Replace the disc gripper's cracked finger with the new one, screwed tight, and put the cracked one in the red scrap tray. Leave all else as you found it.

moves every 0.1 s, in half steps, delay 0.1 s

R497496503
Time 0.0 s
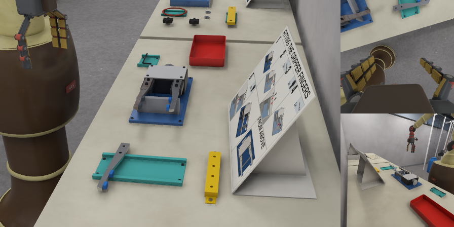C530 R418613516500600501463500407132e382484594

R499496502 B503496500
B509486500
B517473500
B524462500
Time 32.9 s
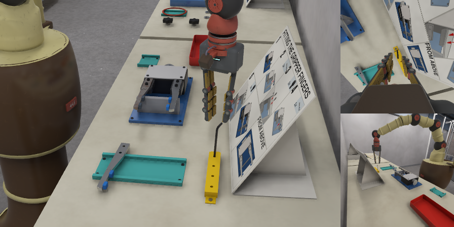C530 R526639490499600500587500450028e445529544

R499498502500520500500
R499498502500524500500
R499498502501526498500
R497496503501530498500
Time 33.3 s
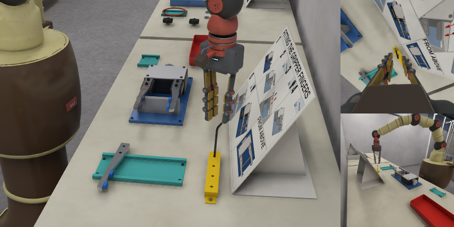C530 R526639490500600500580500440028e445529544

R497496503500532500500
R497496503500534500500
R499498502500536500500
R499498502500538500500
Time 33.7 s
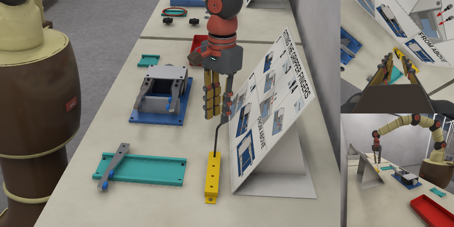C530 R526639490500600500561500421028e445529544

R499498502500538500500
R499496502500538500500
R497496500500538500500
R497498500500538500500
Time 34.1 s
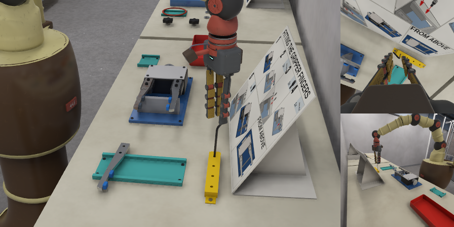C530 R526640490500600500536500407028e445529544

R496500502500538500500
R497498503500538500500
R499498502500538500500
R499498502500540500500
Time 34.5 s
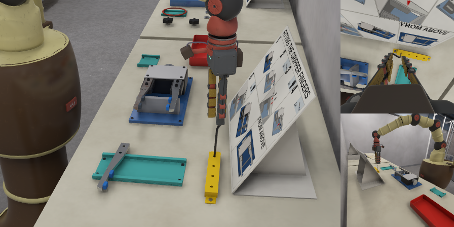C530 R526640490500600501508501400028e445529544

R499498502500540500500
R499498502500538500500
R499498502500538500500
R497498500500538500500
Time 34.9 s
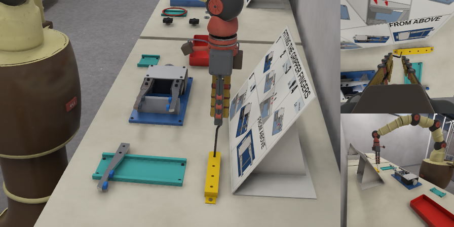C530 R526640490500600501479501402028e446529544

R497498500498538499500
R497498503498538499500
R499496504497538500500
R499496502496538499500
